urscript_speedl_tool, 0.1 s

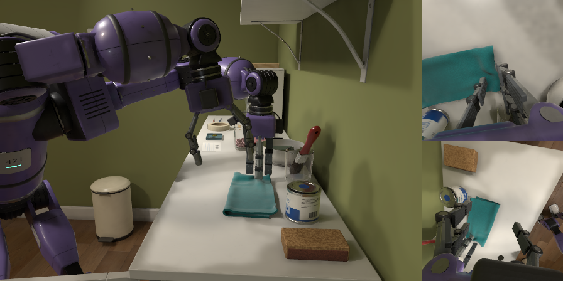R 25 202 651, 20 98 -1, -98 20 7, 100. L 135 312 851, 0 100 0, 16 0 99, 28. Camera 348, 0 25 97, 100 1 0

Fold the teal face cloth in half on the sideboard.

speedl(in_tool([0.000, 0.000, 0.000, 0.00, 0.00, 0.00]), a=5) # right
rq_move(56) # right
speedl(in_tool([0.000, 0.012, -0.017, 0.00, 0.00, 0.00]), a=5) # left
rq_move(199) # left
